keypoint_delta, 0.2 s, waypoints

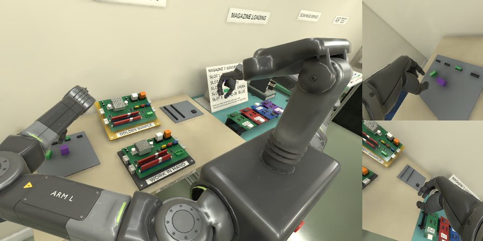R 264 388 777, 0 100 0, -60 0 80, 15, tips 15 32 125, 24 61 126, 6 62 125, -10 41 66, -22 39 59. L -374 533 504, -5 100 -1, 99 5 11, 10, tips 15 -29 124, 15 -66 125, 6 -43 74, -10 -40 66, -21 -39 59. Camera 638, 10 59 80, 99 -16 0

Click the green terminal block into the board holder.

R500500500t500499500i501500500m500500500r500500500l501500500 L468521494504501501496501496t500500500i500500500m500500499r500500500l500500500
